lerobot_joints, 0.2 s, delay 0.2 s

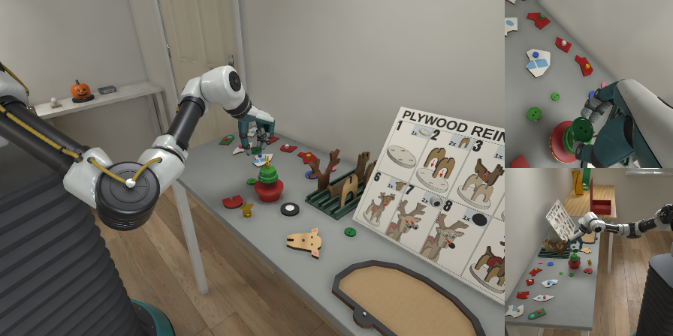R joints 12 51 110 38 -80 26, 481 -448 939, -2 -1 -100, 98 -21 -2, 34, tips 15 20 124, 24 69 125, 6 69 125, -10 40 63, -22 39 57. Torso joints 336. Base. Camera -139 -858 1297, 72 49 -50, 53 -85 -8
{"j1.pos": 12.1, "j2.pos": 50.5, "j3.pos": 110.3, "j4.pos": 38.0, "j5.pos": -80.1, "j6.pos": 26.5, "grip.pos": 35, "thumb_x.pos": 14.7, "thumb_y.pos": 20.2, "thumb_z.pos": 124.1, "index_x.pos": 23.6, "index_y.pos": 69.3, "index_z.pos": 125.2, "middle_x.pos": 6.5, "middle_y.pos": 69.0, "middle_z.pos": 125.5, "ring_x.pos": -9.8, "ring_y.pos": 40.2, "ring_z.pos": 63.1, "little_x.pos": -21.5, "little_y.pos": 39.3, "little_z.pos": 56.9, "t1.pos": 336.4, "forward.pos": 0.0, "left.pos": 0.0, "turn_left.pos": 0.0}

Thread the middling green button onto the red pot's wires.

{"j1.pos": 9.3, "j2.pos": 54.4, "j3.pos": 107.3, "j4.pos": 37.0, "j5.pos": -73.5, "j6.pos": 31.1, "grip.pos": 32, "thumb_x.pos": 14.8, "thumb_y.pos": 22.5, "thumb_z.pos": 124.5, "index_x.pos": 23.5, "index_y.pos": 69.2, "index_z.pos": 125.0, "middle_x.pos": 6.5, "middle_y.pos": 68.5, "middle_z.pos": 125.1, "ring_x.pos": -9.9, "ring_y.pos": 40.3, "ring_z.pos": 63.8, "little_x.pos": -21.1, "little_y.pos": 39.2, "little_z.pos": 57.5, "t1.pos": 336.4, "forward.pos": -0.1, "left.pos": 0.1, "turn_left.pos": 0.0}
